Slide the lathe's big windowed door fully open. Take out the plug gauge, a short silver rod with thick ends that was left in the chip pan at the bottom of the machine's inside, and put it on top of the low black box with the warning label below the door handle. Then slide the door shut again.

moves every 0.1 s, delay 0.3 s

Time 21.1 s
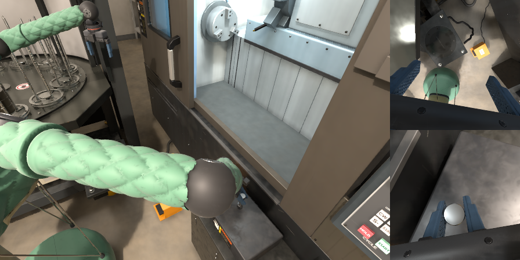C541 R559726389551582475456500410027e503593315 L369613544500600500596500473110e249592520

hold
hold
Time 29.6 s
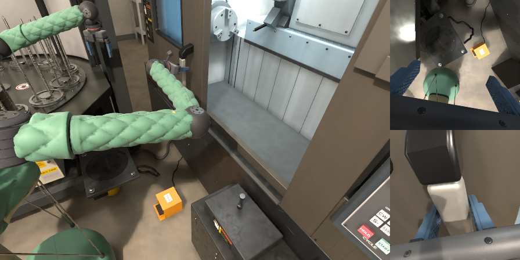C541 R487633550572527564566500425044e497619401 L368613544500600500596500473110e249591520

R533498442 L499497498
R533498443e510487447
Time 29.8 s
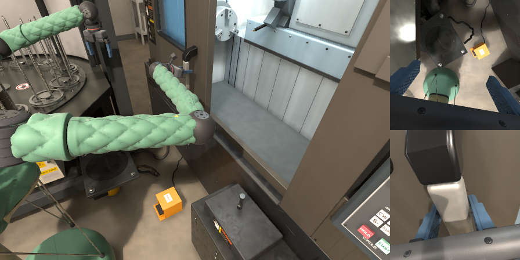C541 R492633541572527564567500425044e501617391 L368613545500600500596500473110e249591520

R533498445e508484447
R532498446
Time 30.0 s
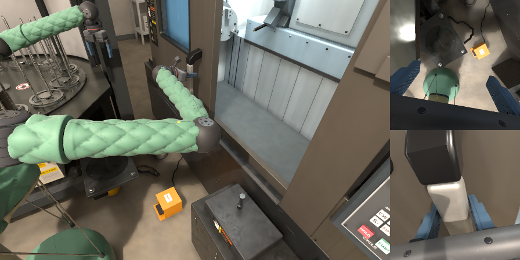C541 R498633530572526564567500425044e504615379 L368613545500600500596500473110e249591520

R532499446
R532499447 L499499500
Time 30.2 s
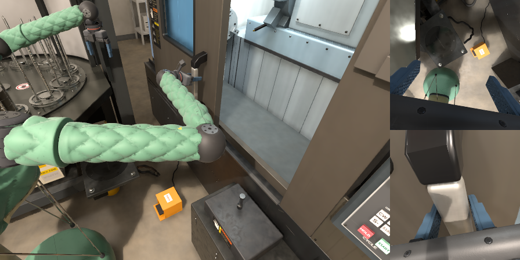C541 R505633518572526564567500426044e507612366 L369613544500600500596500473110e249591520

R533499446
R533499445 L500499499
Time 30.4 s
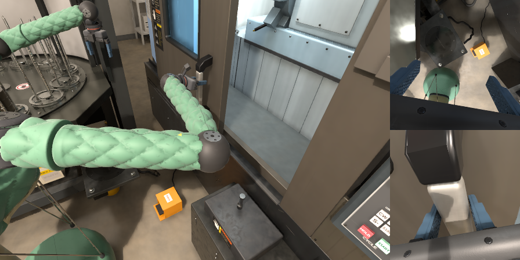C541 R511633507572526564567500426044e508608354 L368613544500600500596500473110e249591520

R534499444
R535499443
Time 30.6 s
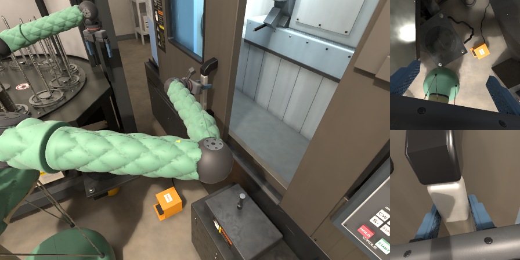C541 R517633497572526564567500426044e508604342 L368613544500600500596500473110e249591520

R535499443 L499498498
R535499444
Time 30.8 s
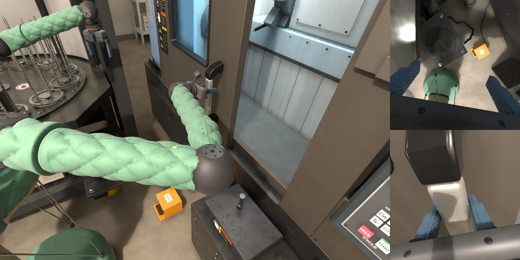C541 R522633487572526565567500426044e507600331 L368613545500600500596500473110e249591520

R535499444e485481457
R535499445 L499499500
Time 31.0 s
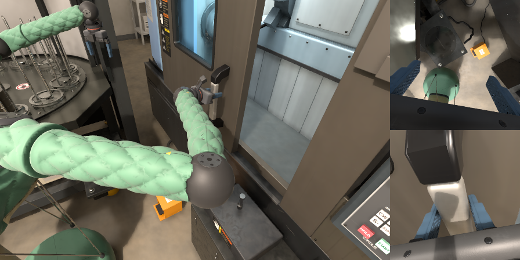C541 R528633476571526565567500426044e505595319 L368613545500600500596500473110e249591520

R534499445
R534499445
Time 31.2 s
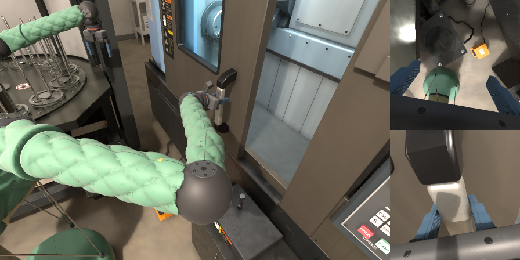C541 R535633465571526565567500426045e501589309 L368613544500600500596500473110e249592520

R535499445
R535499445
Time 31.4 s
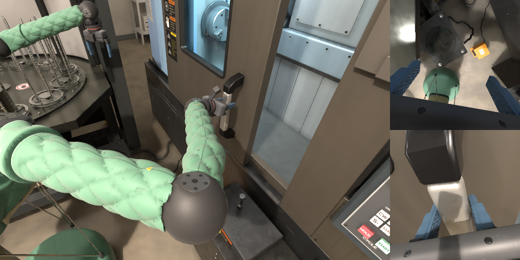C541 R541633454571526565567500426045e497585299 L369613544500600500596500473110e249592520

R535499445
R534499448
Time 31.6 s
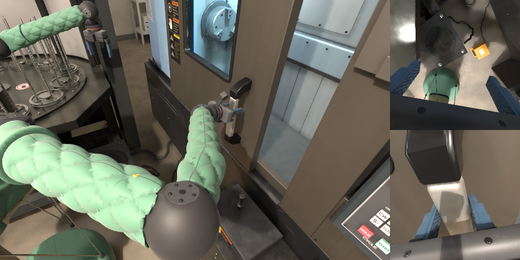C541 R546633444571526565568500426045e493581290 L368613545500600500596500473110e249592520

R532499452
R528499459
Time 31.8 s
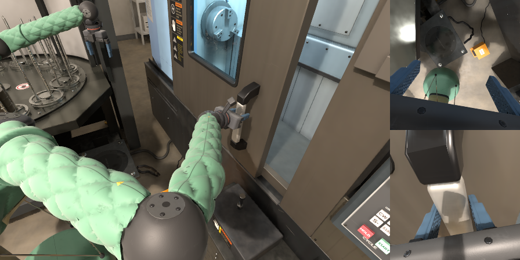C541 R552633434571526565568500426045e488577283 L368613545500600500596500473110e249592520

R524499465
R519499473
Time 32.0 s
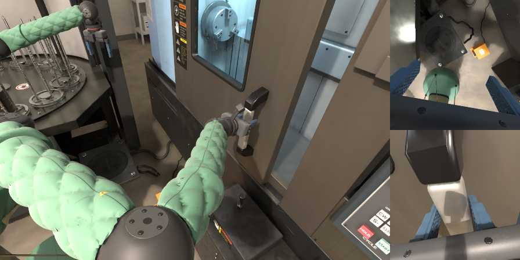C541 R558633423571526565568500426045e483575276 L368613544500600500596500473110e250592520

R516499479
R512499486
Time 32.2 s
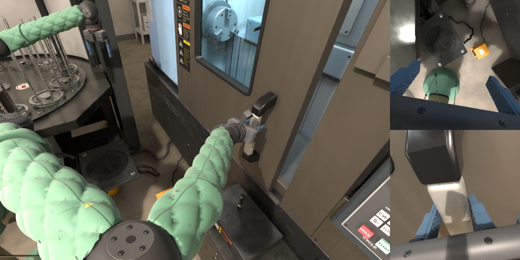C541 R563633415571526565567500426045e479574271 L369613544500600500596500473110e250592520

R511499489
R510499491
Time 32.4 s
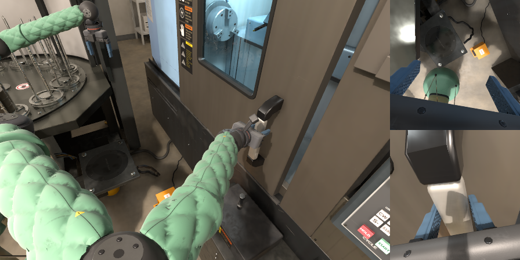C541 R566633409572526564567500426045e477573267 L369613544500600500596500473110e250592520

R510499490
R510499490
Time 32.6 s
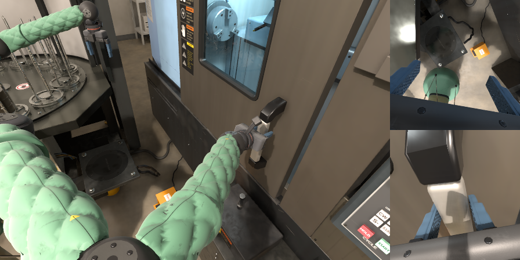C541 R567633407572526564567500425044e476573266 L368613544500600500596500473110e250592520

R510499490
R510499491 L500498498
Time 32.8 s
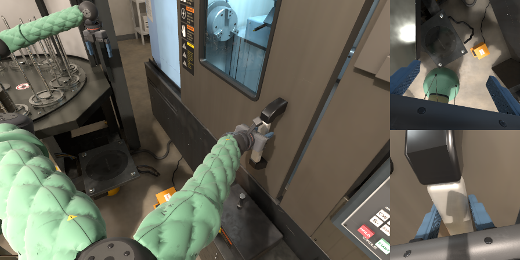C541 R568633406572526564567500425044e475573265 L368613545500600500596500473110e249592520

R509499492
R508499493
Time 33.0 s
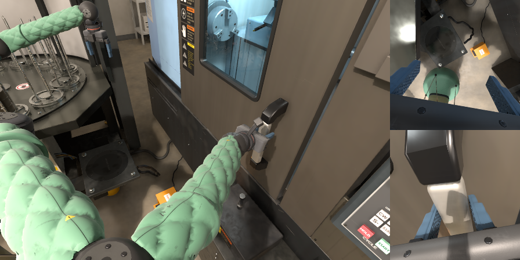C541 R568633405572526564567500425044e474574265 L368613545500600500596500473110e250592520

R507499495
R507499495 L499499499
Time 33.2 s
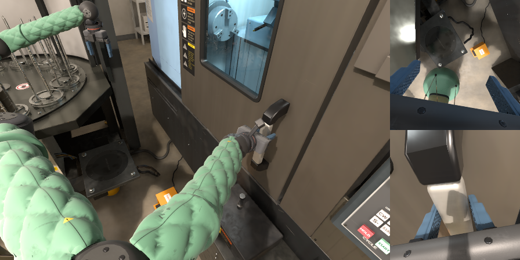C541 R569633404572526564567500425044e474574264 L368613544500600500596500473110e250592520

hold
R507499495
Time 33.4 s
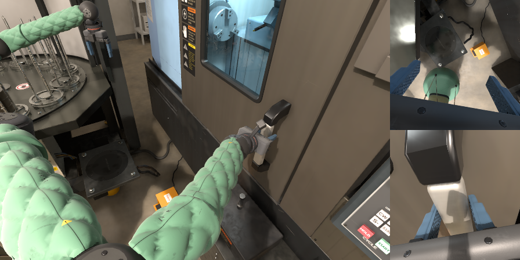C541 R570633403572526564567500425044e474573264 L369613544500600500596500473110e250592520

R507499494
R508499494 L499498499
R508499493
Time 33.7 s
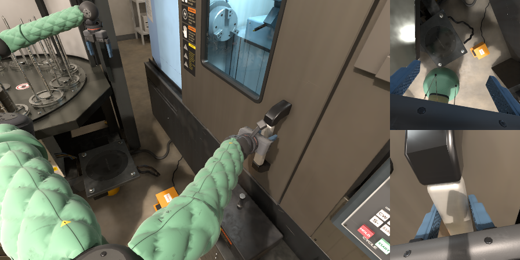C541 R570633403572526564567500425044e473574263 L369613544500600500596500473110e250592520

hold
hold
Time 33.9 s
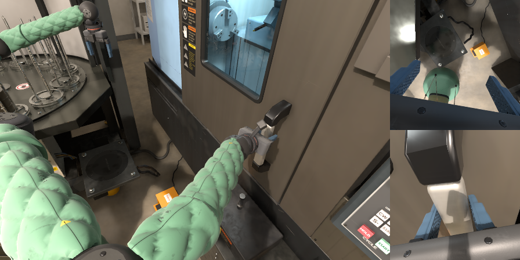C541 R570633403572526564566500425044e473574263 L368613545500600500596500473110e250592520

R505499496500499500536
R502498497 L499498499
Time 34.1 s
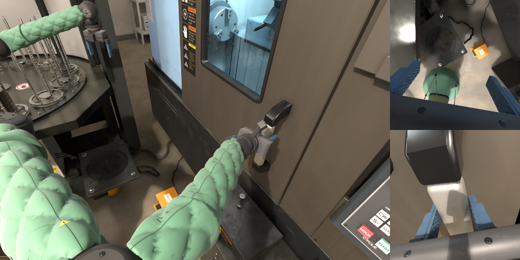C541 R570633402572527564567500425044e473574263 L368613545500600500596500473110e250592520

R500498498
R494497500
R488495496 L495499500
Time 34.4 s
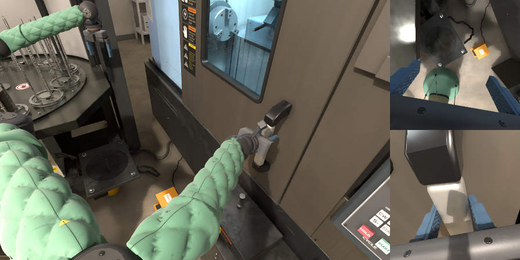C541 R570633402572527564567500425044e473574263 L368613545500600500596500473110e250592520

R482495491 L495499500
R472497481
